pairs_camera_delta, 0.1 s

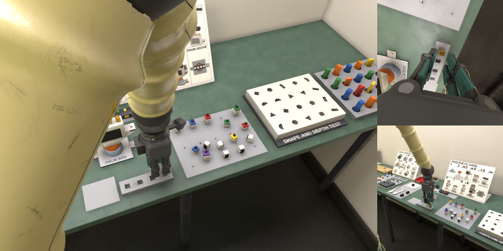R -81 106 784, -2 63 78, 35 73 -58, 26. Base. Camera 751, 2 -62 -78

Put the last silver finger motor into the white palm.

position x=-1 y=+2 z=+4 | base forward=+0 left=+0 turn_left=+0.0
